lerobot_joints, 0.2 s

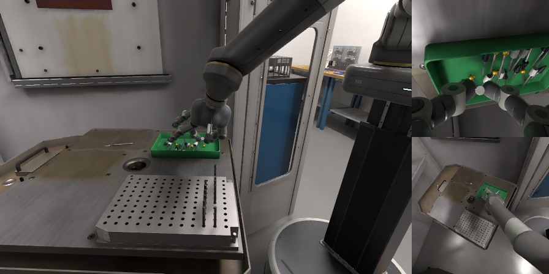R joints -33 66 -55 108 26 32 -9, 559 -235 66, -3 -55 -83, 88 -41 24, 6, tips 0 -17 175, 30 98 176, 0 12 178, -30 98 175. Torso joints 852. Base. Camera 806 362 359, -36 -84 -41, -92 40 0
{"j1.pos": -33.3, "j2.pos": 66.2, "j3.pos": -54.8, "j4.pos": 107.7, "j5.pos": 25.8, "j6.pos": 32.0, "j7.pos": -8.5, "grip.pos": 4, "thumb_x.pos": 0.0, "thumb_y.pos": -17.0, "thumb_z.pos": 175.4, "index_x.pos": 30.3, "index_y.pos": 98.1, "index_z.pos": 175.6, "middle_x.pos": 0.0, "middle_y.pos": 12.4, "middle_z.pos": 177.8, "ring_x.pos": -30.3, "ring_y.pos": 98.2, "ring_z.pos": 175.4, "t1.pos": 852.3, "forward.pos": 0.0, "left.pos": 0.0, "turn_left.pos": 0.0}

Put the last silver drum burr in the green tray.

{"j1.pos": -34.7, "j2.pos": 69.5, "j3.pos": -55.6, "j4.pos": 106.2, "j5.pos": 25.1, "j6.pos": 33.7, "j7.pos": -6.4, "grip.pos": 0, "thumb_x.pos": 0.0, "thumb_y.pos": -7.3, "thumb_z.pos": 171.6, "index_x.pos": 30.3, "index_y.pos": 98.0, "index_z.pos": 175.6, "middle_x.pos": 0.0, "middle_y.pos": -2.0, "middle_z.pos": 172.0, "ring_x.pos": -30.3, "ring_y.pos": 98.1, "ring_z.pos": 175.5, "t1.pos": 852.1, "forward.pos": 0.1, "left.pos": 0.0, "turn_left.pos": 0.0}
